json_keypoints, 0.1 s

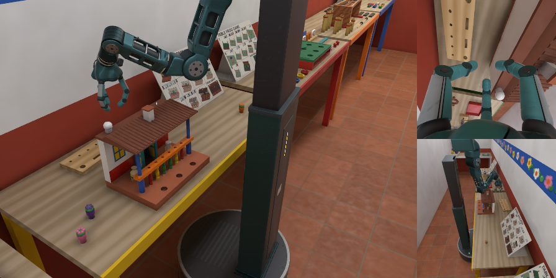R 390 238 256, -1 3 -100, -95 31 1, 40, tips 0 -28 152, 24 14 152, -24 14 153. Base. Camera -396 1035 774, 39 -76 -53, -89 -46 0
{"arm": {"points": [391.0, 234.6, 375.9, 418.7, 228.5, 255.6, 362.1, 247.2, 256.4], "thumb": [0.0, -28.1, 152.2], "index": [24.3, 14.0, 152.1], "middle": [-24.4, 14.1, 152.6]}, "base": [0.0, 0.0, 0.000]}

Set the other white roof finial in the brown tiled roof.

{"arm": {"points": [407.5, 204.5, 357.9, 435.6, 195.3, 237.9, 379.8, 216.5, 238.0], "thumb": [0.0, -28.2, 152.2], "index": [24.3, 14.3, 152.1], "middle": [-24.4, 14.4, 152.6]}, "base": [-0.1, 0.0, 0.000]}
